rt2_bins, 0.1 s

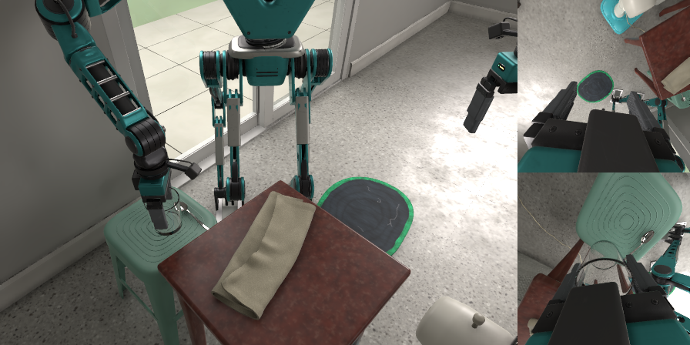R 446 -266 510, 0 -1 -100, -100 0 0, 81. L 507 384 775, 0 0 -100, 0 -100 0, 94. Camera 1019 -74 1146, -73 4 -68, 5 100 0

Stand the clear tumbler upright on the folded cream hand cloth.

0 127 141 141 128 128 128 63 128 128 128 128 128 128 0
